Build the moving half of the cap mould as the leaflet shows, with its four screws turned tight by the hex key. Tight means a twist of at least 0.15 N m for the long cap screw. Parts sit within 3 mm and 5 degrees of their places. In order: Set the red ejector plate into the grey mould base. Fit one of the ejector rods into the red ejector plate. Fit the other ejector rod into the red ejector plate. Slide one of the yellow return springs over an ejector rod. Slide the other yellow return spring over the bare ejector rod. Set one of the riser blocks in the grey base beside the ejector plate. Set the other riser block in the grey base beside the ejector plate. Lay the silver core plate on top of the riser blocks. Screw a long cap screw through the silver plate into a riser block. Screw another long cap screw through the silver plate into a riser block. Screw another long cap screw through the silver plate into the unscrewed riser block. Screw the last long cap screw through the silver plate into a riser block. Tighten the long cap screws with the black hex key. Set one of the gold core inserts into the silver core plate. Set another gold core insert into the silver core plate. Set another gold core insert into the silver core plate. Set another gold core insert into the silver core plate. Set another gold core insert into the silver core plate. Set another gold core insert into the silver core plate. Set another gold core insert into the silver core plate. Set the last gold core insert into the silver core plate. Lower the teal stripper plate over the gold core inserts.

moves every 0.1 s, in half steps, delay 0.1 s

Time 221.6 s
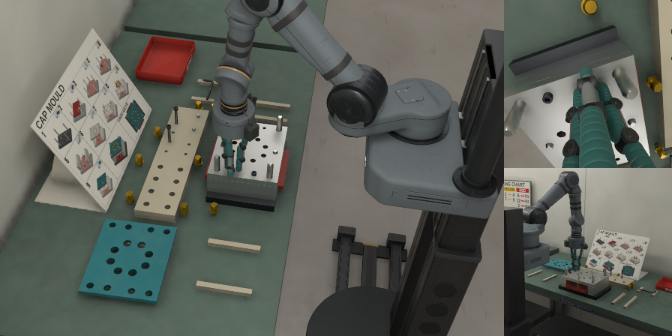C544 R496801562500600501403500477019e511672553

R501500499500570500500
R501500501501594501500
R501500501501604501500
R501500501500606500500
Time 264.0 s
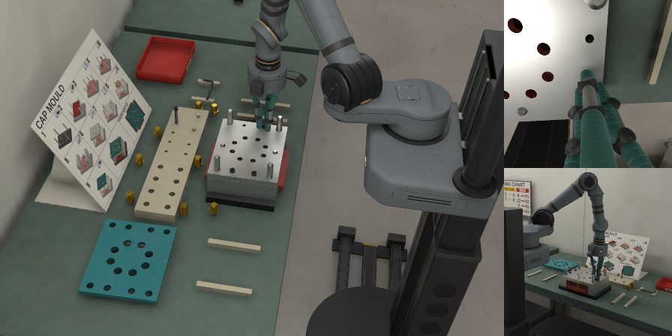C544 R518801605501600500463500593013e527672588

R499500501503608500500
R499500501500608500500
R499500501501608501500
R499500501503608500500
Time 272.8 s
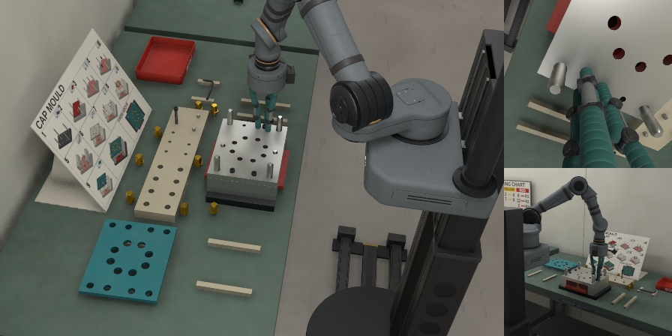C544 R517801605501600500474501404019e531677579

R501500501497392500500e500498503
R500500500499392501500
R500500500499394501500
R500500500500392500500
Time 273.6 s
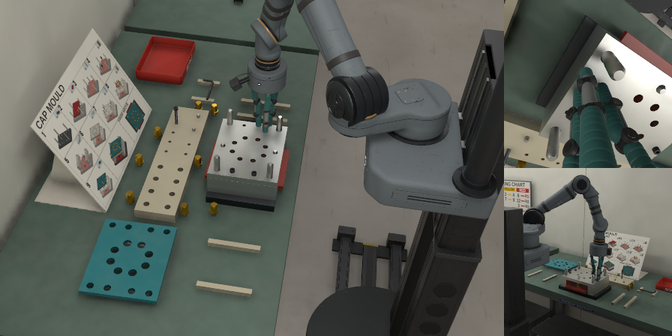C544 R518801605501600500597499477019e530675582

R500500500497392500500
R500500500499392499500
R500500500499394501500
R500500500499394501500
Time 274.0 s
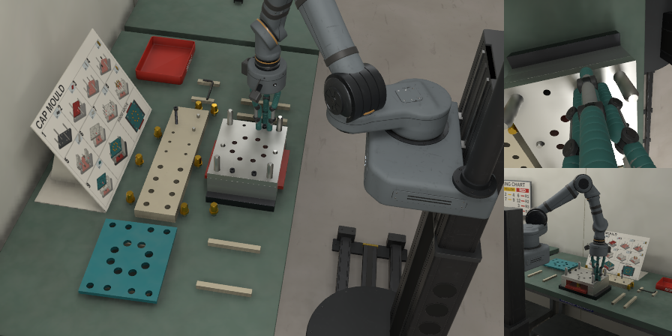C544 R518801605501600500584499555019e529674584

R500500500497392500500
R500500500499392499500
R500500500499392499500
R500500500497392500500
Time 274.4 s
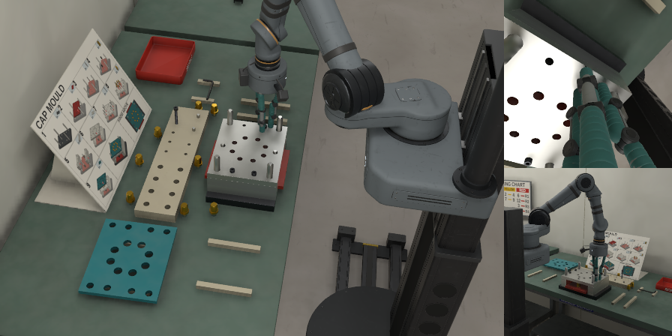C544 R518801605501600500528499596019e528673585

R501500499497394500500
R501500501499394501500e499498510
R500500500499392501500
R500500500497392500500
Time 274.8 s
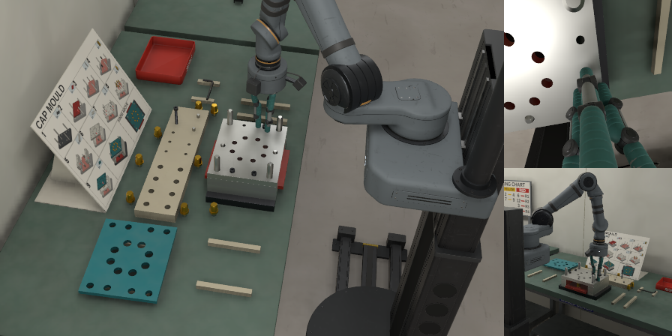C544 R518801605501600500451500587019e527672588

R500500500499398499500
R500502500500418500500
R500500500499446501500
R500500500499474501500
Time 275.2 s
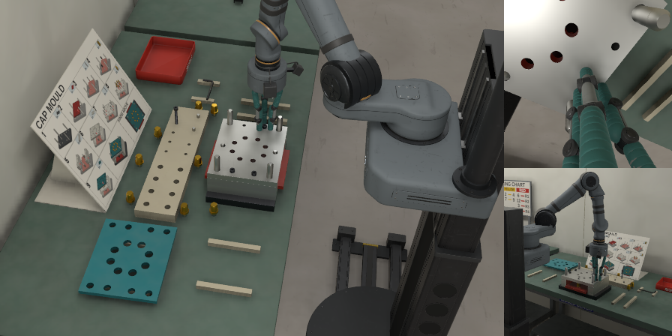C544 R518801605501600500406501534019e526671591

R500500500500492500500
hold
hold
R500500500500518500493
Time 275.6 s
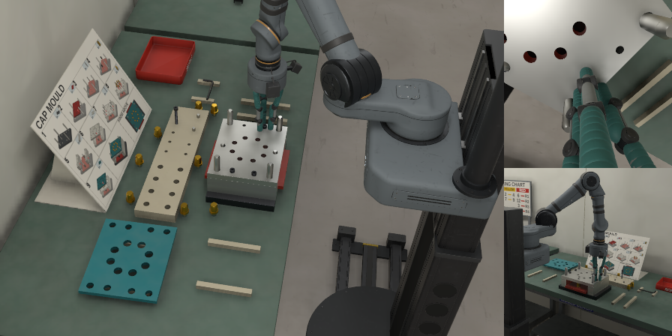C544 R518801605501600500405501530019e526671591

R501500501500540500500
R500500500500570500500
R500500500501594499500
R499500501501606499500
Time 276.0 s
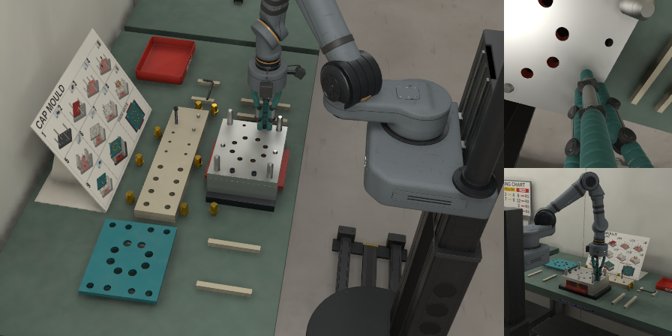C544 R518801605501600500430501571013e527672590

R499500501503608500500e507504481
R499500501503608500500
R499500501501608501500
R499500501501608501500
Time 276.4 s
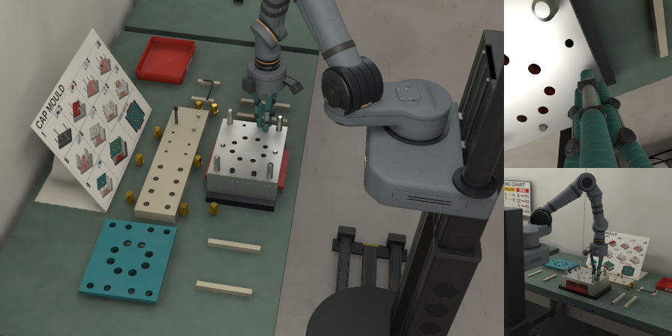C544 R518801605501600500503500600013e528673587

R499500501503608500500
R499500501503606500500
R499500501503608500500
R499500501501608501500
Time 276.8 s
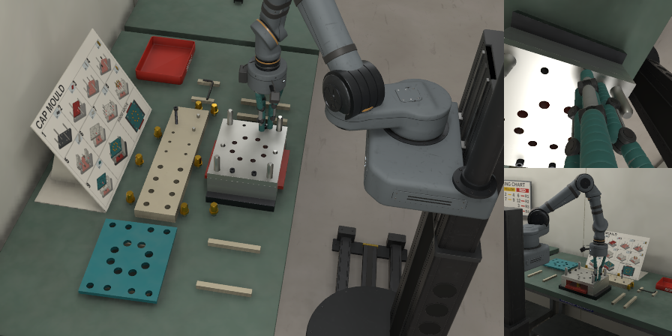C544 R518801605502600500574499567013e528674585

R499498501501608501500
R499498501503608500500
R499498501503608500500
R499498501503608500500e505510486
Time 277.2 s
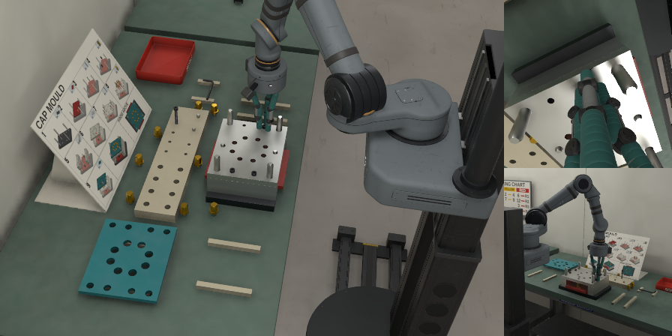C544 R518801605501600500600499493013e529675583

R499498501503608500500
R500498500503606500500
R500498500503606500500
R500498500501608501500
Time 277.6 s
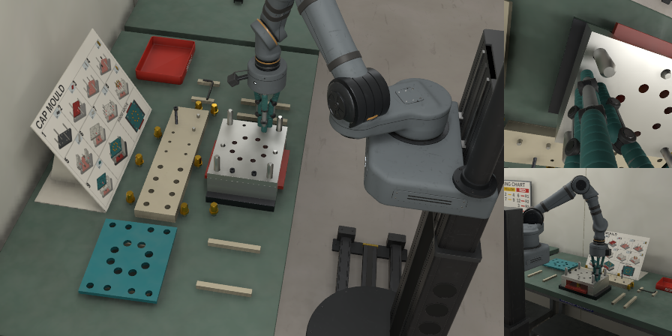C544 R518801605502600500564499424013e530676580

R500498500501608501500
R499498501503608500500
R499498501501608499500
R499498501501608499500
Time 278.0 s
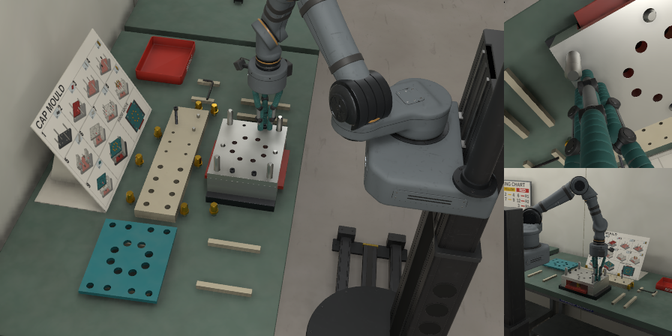C544 R518801605501600500489500401013e531677579

R500498500503604500500
R500498500503580500500
R500498500500550500506
R499498501500508500500
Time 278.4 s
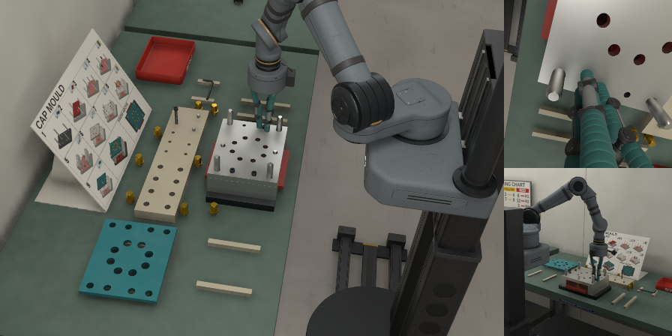C544 R518801605501600500435501424014e532678578

R499498501500470500500
R500500497500432500500
R501502499497406500500
R500500500497394500500
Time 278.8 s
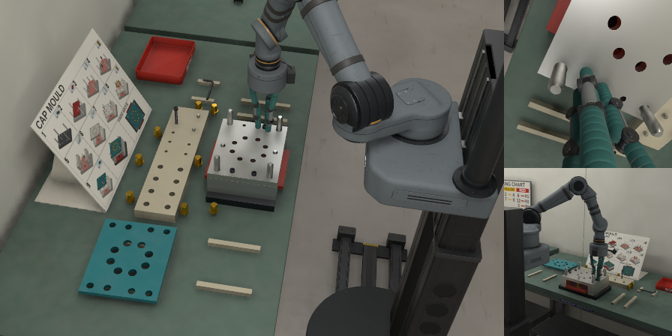C544 R518801605501600500474500404019e531677579

R500500500499392501500
R500500500499392501500
R500500500500392500500e497500503
R500500500499392499500
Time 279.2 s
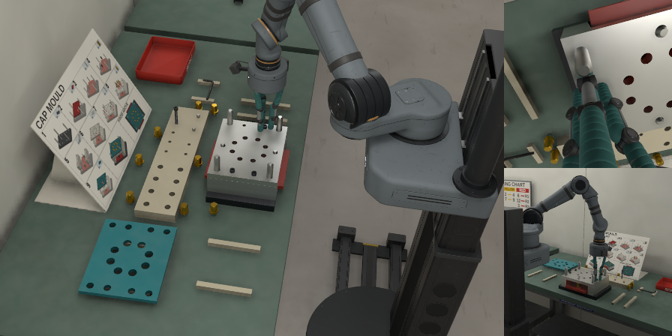C544 R518801605501600500542500409019e531676580

R501500499497392500500
R500500500497394500500
R500500500499394501500
R500500500499392501500
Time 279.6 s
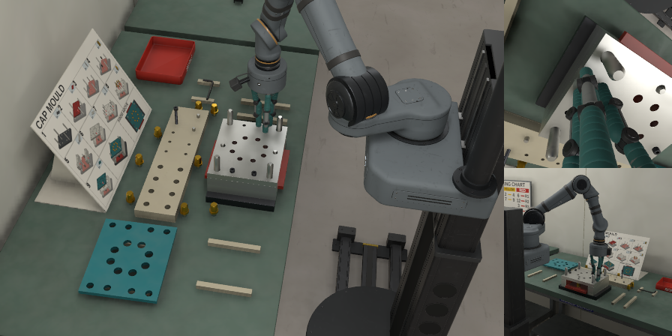C544 R518801605501600500597499477019e530675582

R500500500497392500500
R500500500497394500500
R500500500497392500500
R500500500499392501500
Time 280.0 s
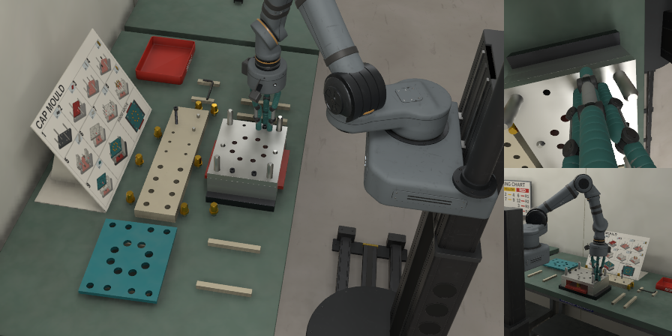C544 R518801605501600500584499555019e529674584

R500500500499392501500
R500500500499392501500
R500500500499392499500e495500506
R500500500499392499500
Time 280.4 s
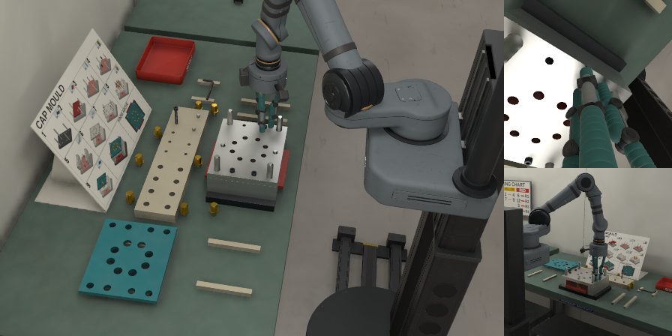C544 R518801605501600500519500598019e528673586

R500500500497392500500
R501502501497392500500
R500502503499394501500
R500500500499394501500
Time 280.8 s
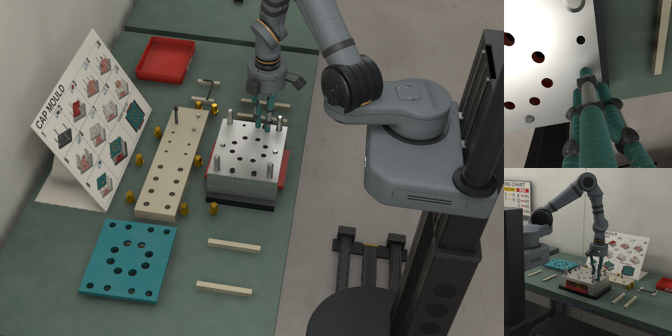C544 R518801605501600500442501582019e527672589

R499498499500396500500
R500500500500418500500
R500500500499446499500
R500500500499474499500
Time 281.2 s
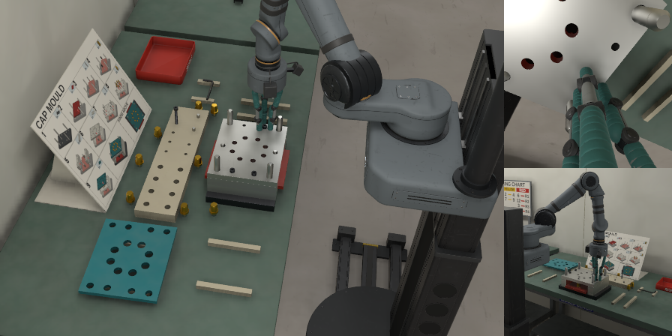C544 R518801605501600500406501534019e526671591

hold
hold
R501500499500518500492
R500500500500540500500
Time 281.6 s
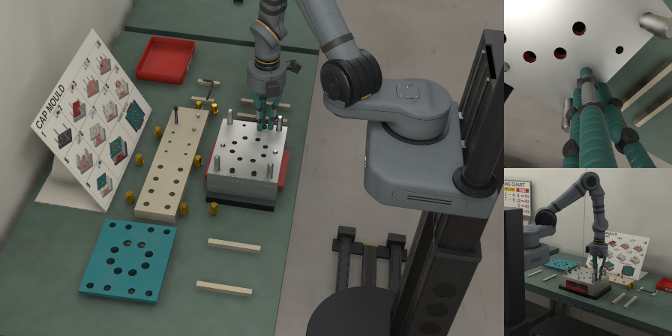C544 R518801605501600500406501535019e526671591

R500500500501570501500
R500500500501594501500
R499500501503606500500e507508481
R499500501501608499500
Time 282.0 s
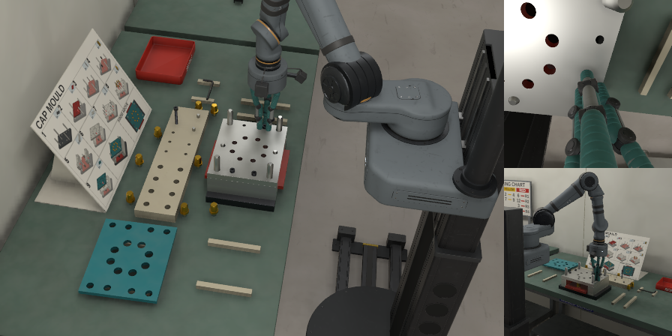C544 R518801605501600500446501584012e527672588

R499500501501608501500
R499500501501608501500
R499500501503606500500
R499500501501608499500
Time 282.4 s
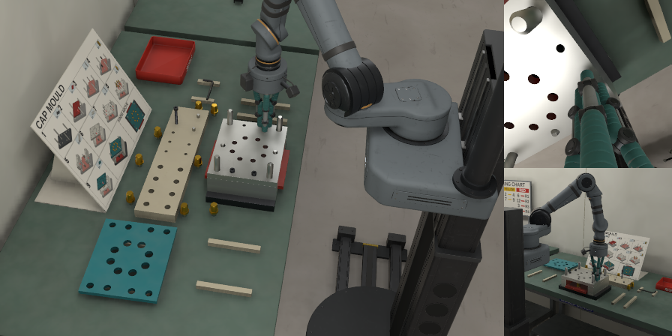C544 R518801605501600500523500597012e528673586

R499500501501608501500
R499500501501608501500
R499500501503608500500
R499500501503608500500
